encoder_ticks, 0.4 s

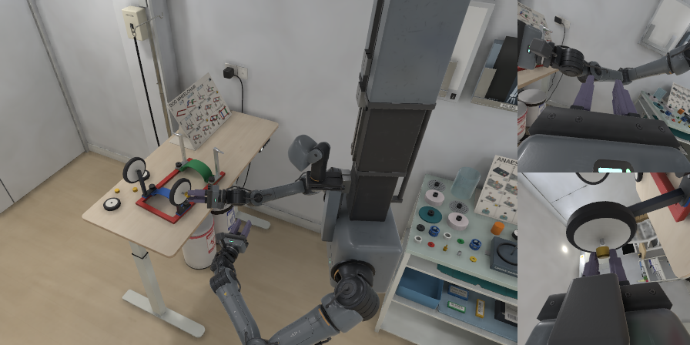R joints 12 46 -24 108 16 -17 141, 653 -315 1054, 99 11 10, 9 16 -98, 23. L joints 54 23 -71 94 -24 36 -114, 407 -167 1057, -30 -95 11, -93 32 20, 36. Torso joints 386. Base. Camera 280 853 2228, 5 -75 -66, -100 -6 -1
2187,2571,1775,3275,2228,1857,3652,23,2666,2305,1238,3119,1772,2463,747,36,386,0,0,2048

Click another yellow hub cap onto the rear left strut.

2209,2563,1767,3246,2221,1866,3655,1,2665,2304,1237,3117,1773,2465,744,36,388,0,0,2048
